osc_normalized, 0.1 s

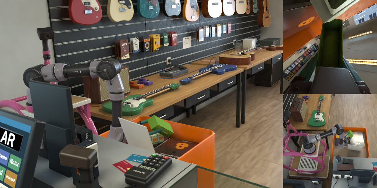R 786 276 886, 60 78 17, -70 41 59, 68. Camera 1819 -1070 1540, -62 73 -27, 77 63 -6

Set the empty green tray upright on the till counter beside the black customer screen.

[0.037, -0.009, 0.088, 0.026, 0.109, -0.060, -0.65]
